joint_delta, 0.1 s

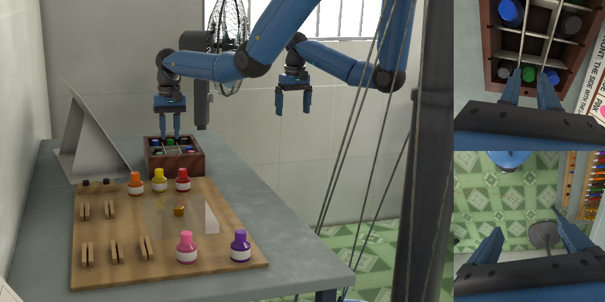R joints 0 -6 117 0 -111 33, 391 -216 120, 0 0 -100, 54 84 0, 94. L joints -7 31 59 0 -90 -36, 616 153 81, 0 0 -100, 68 73 0, 30. Torso joints 765. Base. Camera -396 1317 496, 54 -79 -29, -82 -57 1

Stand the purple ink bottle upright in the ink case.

R499500501500500501500 L515466584500449485500 B500500500
